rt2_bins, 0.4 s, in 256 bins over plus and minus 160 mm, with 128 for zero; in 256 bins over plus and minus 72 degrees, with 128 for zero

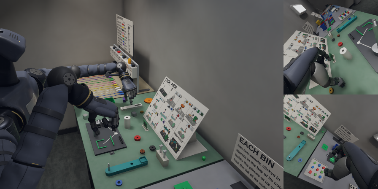R 421 -300 364, 0 0 -100, 98 19 0, 23, tips 14 21 124, 15 74 125, 6 43 74, -10 40 66, -21 39 59. L 570 291 125, 8 -16 -98, -28 94 -18, 38, tips 15 -10 124, 15 -83 125, 6 -44 74, -10 -40 66, -22 -39 59. Base. Camera 426 -872 788, 17 87 -47, 98 -18 1

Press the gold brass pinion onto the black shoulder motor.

0 128 128 128 128 128 128 193 128 128 128 128 128 128 128 128 128 128 128 128 128 128 128 174 150 108 141 114 105 153 128 128 128 128 128 128 128 128 128 128 128 128 128 128 128 128 128 128
